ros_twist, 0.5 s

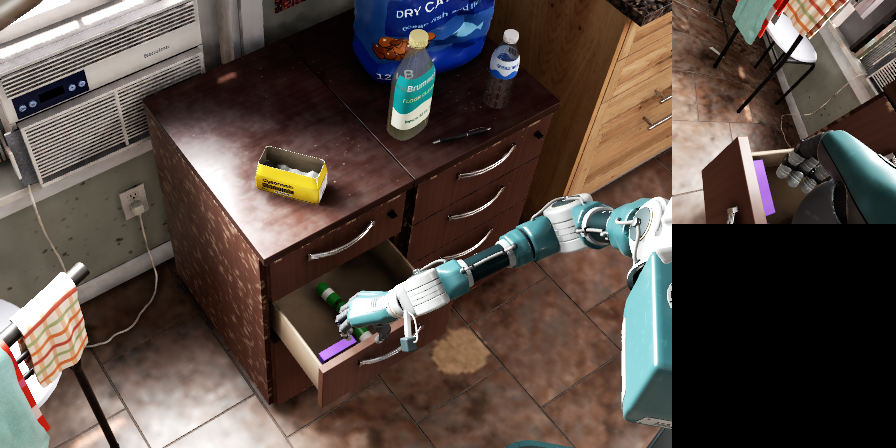R 523 -179 208, 2 -6 -100, 100 3 2, 46, tips 15 17 124, 21 77 125, 4 77 125, -12 78 122, -28 80 109. Camera 450 763 1855, 9 -59 -80, -98 -18 3

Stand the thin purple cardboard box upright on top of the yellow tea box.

twist: {linear: {x: 0.055, y: -0.034, z: 0.004}, angular: {x: 0.85, y: -0.09, z: -0.95}}
gripper: {position: 0.046}
thumb: {thumb_x: 0.000, thumb_y: 0.000, thumb_z: 0.000}
index: {index_x: 0.000, index_y: 0.000, index_z: 0.000}
middle: {middle_x: 0.000, middle_y: 0.000, middle_z: 0.000}
ring: {ring_x: 0.000, ring_y: 0.000, ring_z: 0.000}
little: {little_x: 0.000, little_y: 0.000, little_z: 0.000}
